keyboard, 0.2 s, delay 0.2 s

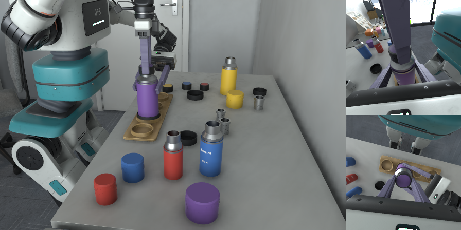R -90 297 1011, 1 100 1, 5 -1 100, 53. L -93 370 1006, -27 50 -82, -95 0 31, 75. Base. Camera 501, 0 43 90, 100 0 0

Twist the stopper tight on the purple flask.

R> e16 x10 L> x10
